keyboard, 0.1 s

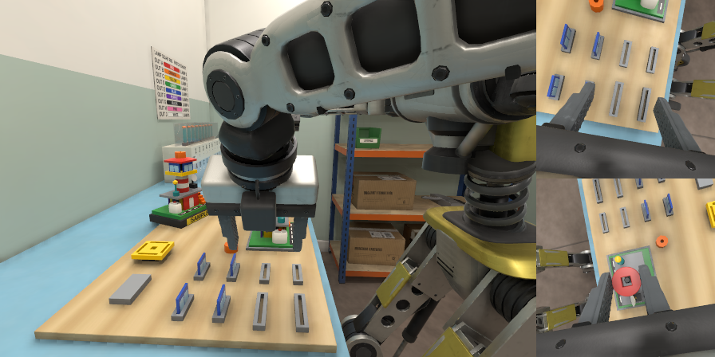R 12 79 562, -3 87 -50, -100 0 6, 32. L -4 151 315, 3 87 50, 100 0 -6, 72. Base. Camera 274, 0 22 98, 100 0 0

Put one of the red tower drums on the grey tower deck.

R> f2 s1 x10
